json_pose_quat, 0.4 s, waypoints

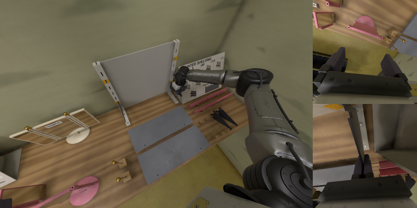R 525 -449 123, -1 0 -100, -14 -99 0, 3. L 350 341 409, 0 0 -100, 0 -100 0, 94. Head -35 58. Camera 216 -39 736, 43 -30 -85, -57 -82 0
{"right": {"position": [0.525, -0.449, 0.123], "rotation": [0.000, 0.998, -0.070, -0.005], "gripper": 0.003}, "left": {"position": [0.350, 0.341, 0.409], "rotation": [0.000, 1.000, 0.000, 0.000], "gripper": 0.094}, "head": [-0.610, 1.012]}

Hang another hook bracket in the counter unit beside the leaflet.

{"right": {"position": [0.527, -0.449, 0.118], "rotation": [0.000, 0.998, -0.069, 0.001], "gripper": 0.000}, "left": {"position": [0.351, 0.341, 0.410]}, "head": [-0.607, 1.012]}
